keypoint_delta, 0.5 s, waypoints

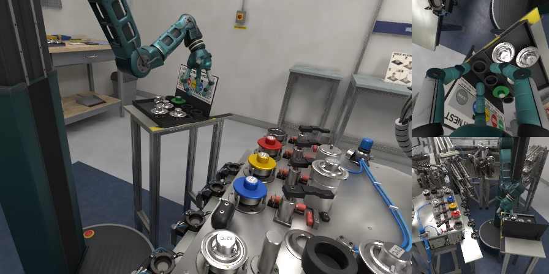R -9 257 946, 1 100 0, -86 1 51, 45, tips 0 -31 152, 26 15 152, -26 15 152. Base. Camera 338, 4 43 90, 100 -10 0

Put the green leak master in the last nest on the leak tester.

R415526639506501506491500495t500500500i499500499m500499500 B500500500
